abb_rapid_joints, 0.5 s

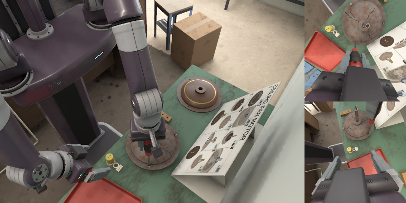R joints 22 14 59 88 51 45 -154, 369 -183 206, 4 58 -82, 100 -7 0, 94. L joints -30 42 24 76 0 39 164, 461 -42 205, 0 0 -100, 72 69 0, 33. Torso joints 864. Base. Camera 676 -288 865, -38 47 -80, 78 63 0
T_ROB_R: MoveAbsJ [22.2,13.8,59.3,87.6,51.4,44.5,-153.7], vmax, fine, tool0;
T_ROB_R: g_MoveTo 94.0;
T_ROB_L: MoveAbsJ [-29.8,41.8,23.8,75.8,0.1,38.6,163.5], vmax, fine, tool0;
T_ROB_L: g_MoveTo 33.2;
Set_torso [863.6];
Set_base [0.0,0.0,0.0];

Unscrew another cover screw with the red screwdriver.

T_ROB_L: MoveAbsJ [-29.5,42.6,23.4,74.8,-0.1,39.3,138.6], vmax, fine, tool0;
T_ROB_L: g_MoveTo 23.4;
Set_base [-0.1,0.1,0.0];
